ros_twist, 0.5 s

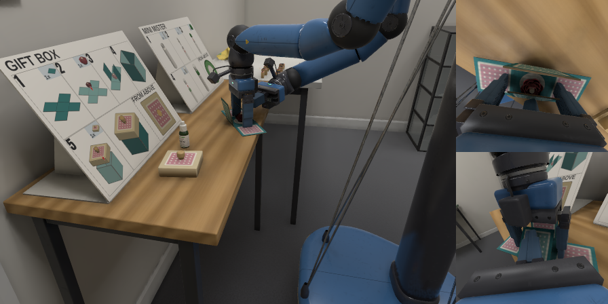R 442 -48 48, 52 84 -16, 85 -52 0, 0. L 458 -35 14, -1 0 -100, 50 -86 0, 94. Base. Camera 276 847 354, 22 -86 -45, -97 -24 -2

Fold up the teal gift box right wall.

right_twist: {linear: {x: -0.006, y: -0.005, z: 0.003}, angular: {x: 0.00, y: 0.00, z: 0.00}}
right_gripper: {position: 0.000}
left_twist: {linear: {x: 0.000, y: 0.000, z: 0.000}, angular: {x: 0.00, y: 0.00, z: 0.00}}
left_gripper: {position: 0.094}
cmd_vel: {linear: {x: 0.000, y: 0.000}, angular: {z: 0.000}}
